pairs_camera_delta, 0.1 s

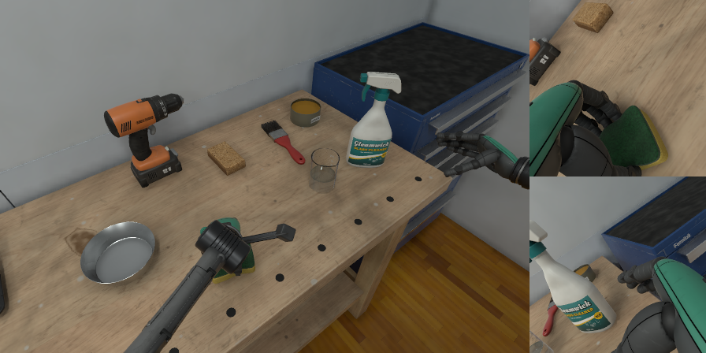R 430 -54 758, -91 10 41, 19 -78 60, 96, tips 15 -12 123, 21 104 125, 4 106 125, -13 107 122, -28 105 102. L -64 167 678, 3 71 70, 23 68 -70, 48, tips 16 -11 125, 21 -74 125, 4 -73 125, -13 -69 122, -28 -69 110. Camera 615, -2 -72 -70

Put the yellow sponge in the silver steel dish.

R: position x=+0 y=+0 z=-1 thumb thumb_x=+0 thumb_y=+0 thumb_z=+0 index index_x=+0 index_y=+2 index_z=-1 middle middle_x=+0 middle_y=+0 middle_z=+0 ring ring_x=+0 ring_y=+0 ring_z=+0 little little_x=+1 little_y=+0 little_z=+1 | L: position x=-3 y=+26 z=-25 rotation rx=-0.1 ry=+0.1 rz=-0.2 grip=-15 thumb thumb_x=-1 thumb_y=-6 thumb_z=+0 index index_x=+0 index_y=+2 index_z=-1 middle middle_x=+0 middle_y=+1 middle_z=+0 ring ring_x=+0 ring_y=+2 ring_z=+0 little little_x=+0 little_y=+0 little_z=+0
